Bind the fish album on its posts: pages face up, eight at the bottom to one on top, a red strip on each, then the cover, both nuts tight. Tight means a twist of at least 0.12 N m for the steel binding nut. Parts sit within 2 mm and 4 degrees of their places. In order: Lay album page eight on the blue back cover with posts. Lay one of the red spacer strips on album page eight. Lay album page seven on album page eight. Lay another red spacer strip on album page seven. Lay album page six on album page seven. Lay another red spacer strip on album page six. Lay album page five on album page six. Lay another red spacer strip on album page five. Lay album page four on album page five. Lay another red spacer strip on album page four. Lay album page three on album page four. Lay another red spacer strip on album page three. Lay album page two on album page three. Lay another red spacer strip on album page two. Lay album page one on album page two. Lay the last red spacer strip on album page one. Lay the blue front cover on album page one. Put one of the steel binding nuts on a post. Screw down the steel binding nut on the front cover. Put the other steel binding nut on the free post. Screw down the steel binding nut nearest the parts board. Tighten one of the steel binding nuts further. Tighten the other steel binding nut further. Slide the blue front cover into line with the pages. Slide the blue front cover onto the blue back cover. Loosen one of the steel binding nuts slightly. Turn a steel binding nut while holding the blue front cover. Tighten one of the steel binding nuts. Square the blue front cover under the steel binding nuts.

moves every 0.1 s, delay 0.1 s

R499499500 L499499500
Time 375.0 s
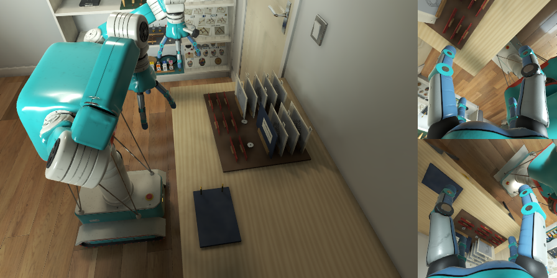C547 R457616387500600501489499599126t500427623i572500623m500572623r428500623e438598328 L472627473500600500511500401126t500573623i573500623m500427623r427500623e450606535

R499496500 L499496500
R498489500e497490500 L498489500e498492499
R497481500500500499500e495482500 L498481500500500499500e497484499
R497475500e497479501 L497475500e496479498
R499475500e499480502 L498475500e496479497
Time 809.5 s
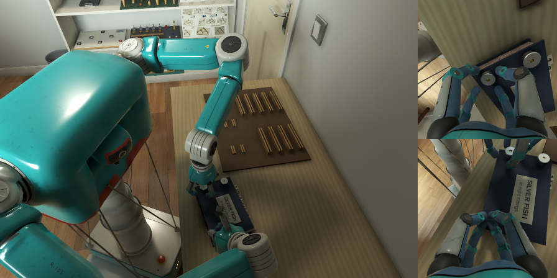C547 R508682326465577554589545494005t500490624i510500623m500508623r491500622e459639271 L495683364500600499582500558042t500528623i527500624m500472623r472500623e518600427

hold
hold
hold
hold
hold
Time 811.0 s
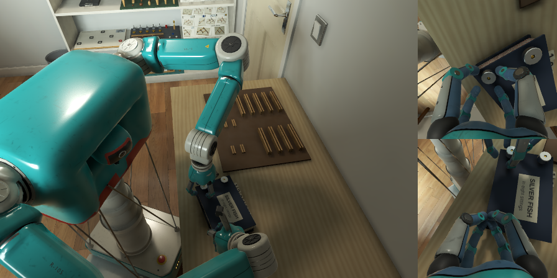C547 R508682326465577554589545494005t500490624i510500623m500508623r491500622e459639271 L495683364500600499582500558042t500528623i527500624m500472623r472500623e518600427

hold
hold
hold
hold
Rr501500500
hold
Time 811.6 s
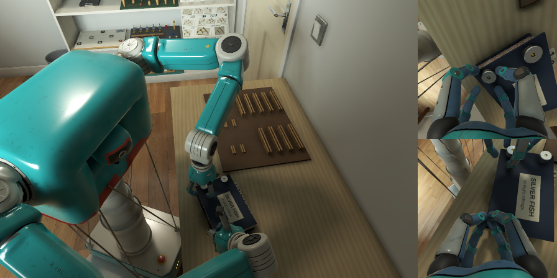C547 R508682326465577554589545494004t500491624i510500623m500508623r490500623e459639271 L495683364500600499582500558042t500528623i527500624m500472623r472500623e518600427

hold
hold
hold
hold
hold
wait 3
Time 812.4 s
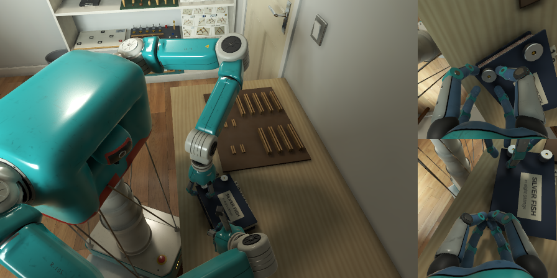C547 R508682326465577554589545494004t500491624i510500623m500508623r491500623e459639271 L495683364500600499582500558042t500528623i527500624m500472623r472500623e518600427

hold
hold
hold
hold
hold
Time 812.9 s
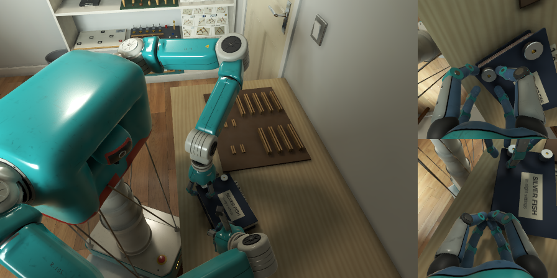C547 R508682326465577554589545494004t500491624i510500623m500508623r491500623e459639271 L495683364500600499582500558042t500528623i527500624m500472623r472500623e518600427

hold
hold
hold
hold
hold
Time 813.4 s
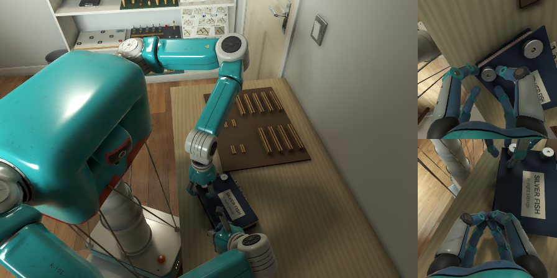C547 R508682326465577553589545494004t500491624i510500623m500508623r490500623e459639271 L495683364500600499582500557042t500528623i527500624m500472623r472500623e518600427

hold
hold
hold
hold
hold
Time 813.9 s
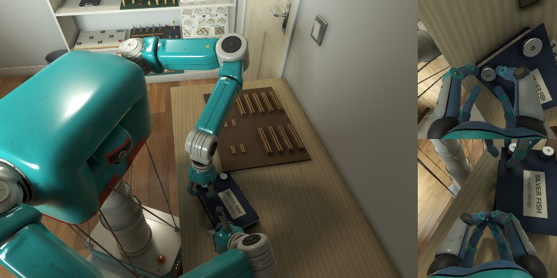C547 R508682326465577554589545494005t500491624i509500623m500509623r491500623e459639272 L495683364500600499582500557042t500528623i527500624m500472623r472500623e518600427

hold
hold
hold
hold
hold
